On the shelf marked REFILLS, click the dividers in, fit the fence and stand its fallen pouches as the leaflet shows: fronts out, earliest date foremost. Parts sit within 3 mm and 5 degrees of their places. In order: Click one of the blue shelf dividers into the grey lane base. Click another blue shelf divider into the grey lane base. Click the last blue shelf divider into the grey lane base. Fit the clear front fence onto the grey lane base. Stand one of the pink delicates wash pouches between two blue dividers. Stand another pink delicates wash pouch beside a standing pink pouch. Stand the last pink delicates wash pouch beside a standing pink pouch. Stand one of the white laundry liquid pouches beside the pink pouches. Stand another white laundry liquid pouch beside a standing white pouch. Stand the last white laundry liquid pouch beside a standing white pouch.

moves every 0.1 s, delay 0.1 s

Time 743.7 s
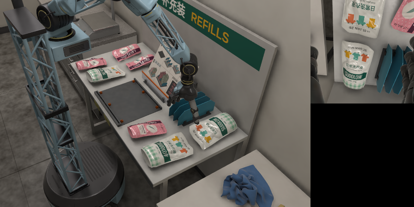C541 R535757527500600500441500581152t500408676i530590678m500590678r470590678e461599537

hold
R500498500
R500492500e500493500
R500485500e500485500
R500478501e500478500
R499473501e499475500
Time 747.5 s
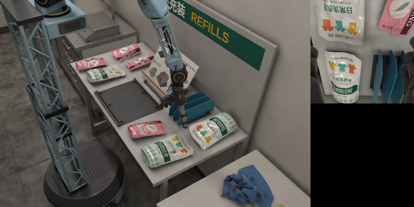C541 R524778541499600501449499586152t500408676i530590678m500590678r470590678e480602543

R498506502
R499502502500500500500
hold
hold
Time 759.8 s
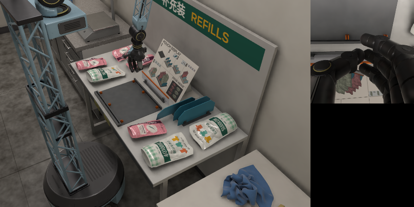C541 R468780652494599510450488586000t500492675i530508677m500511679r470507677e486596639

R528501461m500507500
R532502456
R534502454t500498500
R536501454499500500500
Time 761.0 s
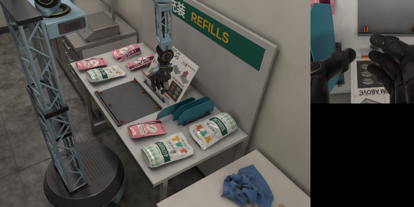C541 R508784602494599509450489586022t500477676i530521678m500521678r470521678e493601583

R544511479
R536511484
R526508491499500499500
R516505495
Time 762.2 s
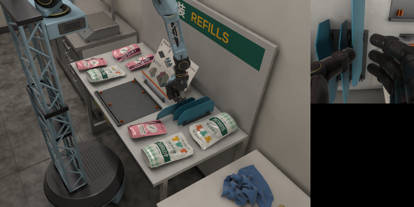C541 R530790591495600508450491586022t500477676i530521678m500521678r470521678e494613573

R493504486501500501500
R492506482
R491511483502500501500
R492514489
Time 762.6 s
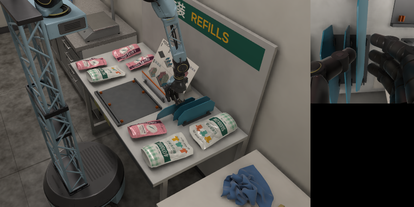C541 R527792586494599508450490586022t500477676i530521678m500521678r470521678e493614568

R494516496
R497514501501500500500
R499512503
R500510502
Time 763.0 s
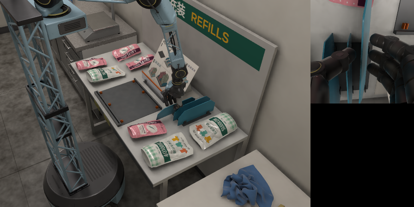C541 R525797584493599510450488586022t500477676i530521678m500521678r470521678e492620564

R499506501
R500502500500500500500
R500500500
hold
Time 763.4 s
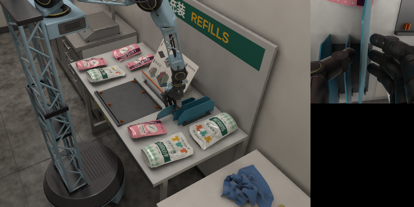C541 R525800584493599510450488586021t500477675i530521678m500521678r470521678e492622564

Rt500499501
Rt500502501i500496500m500497500r500496500
Rt500504500i500494500m500495500r500495500
Rt500505500m500495500r500495500
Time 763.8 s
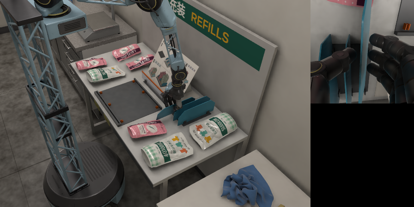C541 R525800584493599510450488586019t500478676i530519678m500520678r470520678e492622564

Rt500505500i500494500m500495500r500495500
Rt500505500i500494500m500495500r500495500
Rt500505500i500494500m500495500r500495500
Rt500505500i500494500m500495500r500495500
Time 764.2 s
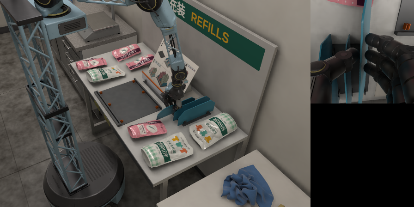C541 R525800584493599511450487585007t500484676i530512679m500514678r470513678e492622564

Rt500505500m500495500r500495500
Rt500501500i500499499m500495500r500498500
Rt500508496i500494497m500497498r500496498
Rt500516492i500490495m500493496r500492496
Rt500523488i500487494m500490494r500488494
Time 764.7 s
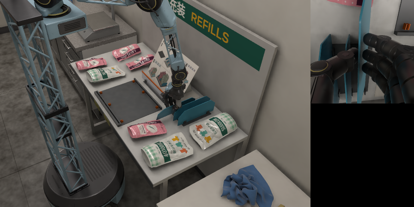C541 R525800584493599511450487585000t500486676i530509678m500510679r470510679e492622564

R500497500t500521489m500490495r500489495
R500493501t500521489m500490496r500489495
R500488502i500488495
R499485502r500488495
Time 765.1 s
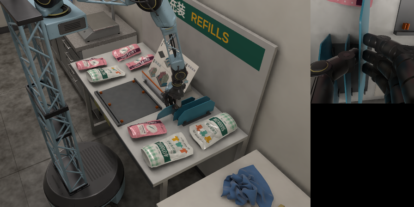C541 R525799585493599511450487585000t500488675i530508678m500509677r470510678e492621564

R498480502
R497473503
R492466502
R481463500
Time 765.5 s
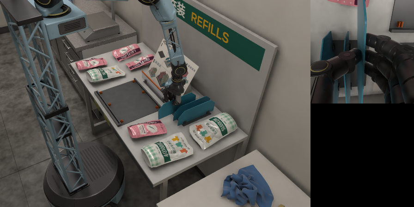C541 R524791585493599510450488586000t500489674i530509678m500509678r470510678e491613564

R467470493
R456484486
R449496483
R447500485
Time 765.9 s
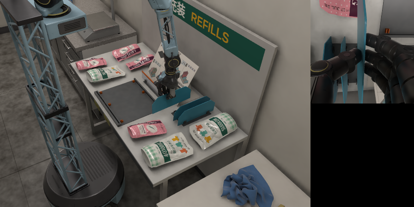C541 R513780583494599510450488586000t500489674i530509678m500509678r470510678e488599563

R446499494
R446500506
R448501519
R453501528
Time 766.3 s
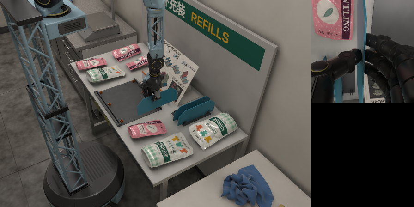C541 R491780581494599511450488586000t500489674i530509678m500509678r470510678e487596563

R457501535
R460501541t500519491m500489495r500487494e511505552
R461502543499500501500e509508554
R463502543
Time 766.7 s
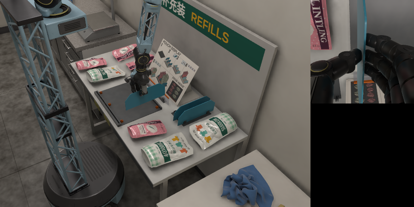C541 R473780594494599511450488586000t500489674i530509678m500509678r470510678e492597581

R463502543
R464500543
R464501543
R465501543e498512551
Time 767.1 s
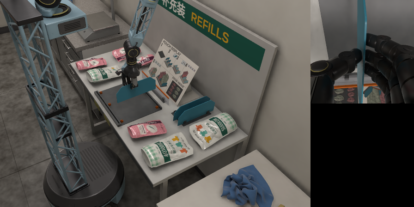C541 R459781612493599510450488586000t500489675i530509678m500509678r470510678e494600603

R465501543e495512550
R465500544e492511552
R463501544e489512554
R463501544e486512555
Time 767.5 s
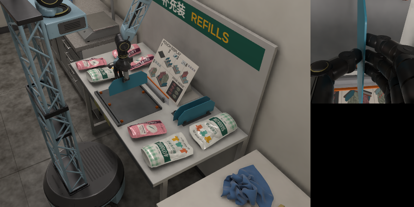C541 R445782630493599510450488586000t500489675i530509678m500509678r470510678e492605625

R463503543e484513554
R464503543e481513552
R468509539e482517546
R474519532e484526539
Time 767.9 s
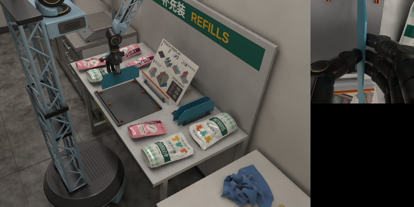C541 R430783648493599510450488586000t500489675i530509678m500509678r470510678e486610648

R483526522e490531526
R492524512e495528513
R498519504e500520503
R500513501e501515499
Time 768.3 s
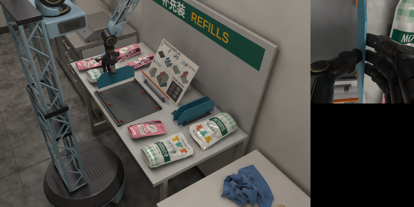C541 R423792658493599509450488586000t500489675i530509678m500509678r470510678e482621660

R500509500e501510499
Re501505498
hold
hold
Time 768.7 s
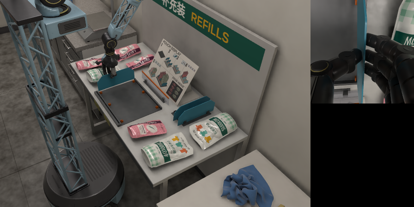C541 R422796658493599510450488586000t500489675i530509678m500509678r470510678e482625660

hold
R500502499502500500500
R500504499502501501500
R502504499501501502500
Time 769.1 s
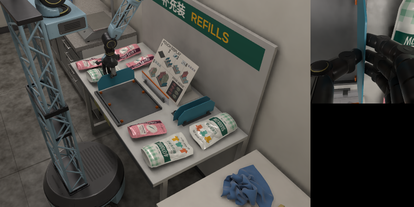C541 R423796658493599511450487585000t500489675i530509678m500509678r470510678e483625659

R504503502499500503500t500518492r500486494
R504503504499500503500
R504502504
R504501502
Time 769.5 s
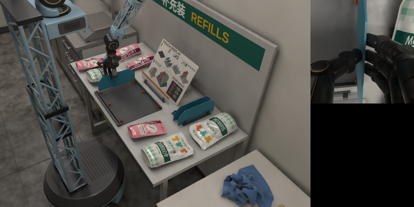C541 R424798659489599511451486586000t500489675i530509678m500509678r470509678e484626656

hold
R500501499501500498500
R499502498502500497500
R498504499502500497500
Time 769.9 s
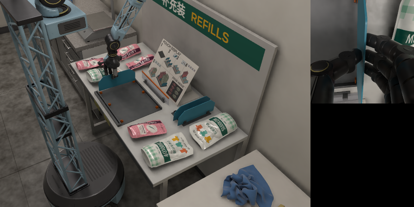C541 R424798659489599511451485586000t500489675i530509678m500509678r470510678e484626656

R498505500501500498500
R498507500
R499508499
R500508499501500499500
